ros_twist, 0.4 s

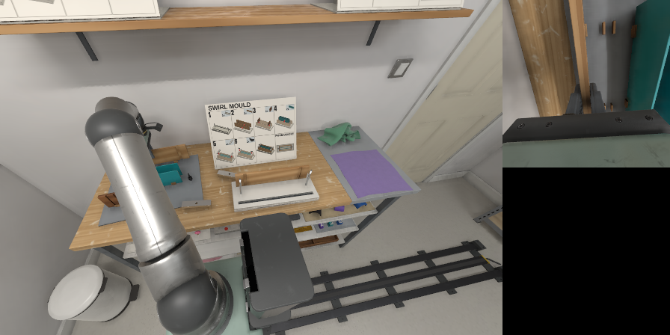R 275 -609 940, 0 0 -100, -10 100 0, 12. Base. Head -100 48. Camera -81 72 1526, -12 -66 -74, -98 17 0

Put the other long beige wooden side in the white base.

twist: {linear: {x: 0.000, y: -0.001, z: 0.008}, angular: {x: 0.00, y: 0.00, z: 0.00}}
gripper: {position: 0.000}
cmd_vel: {linear: {x: 0.000, y: 0.000}, angular: {z: 0.000}}
head: {pan: 0.00, tilt: 0.00}
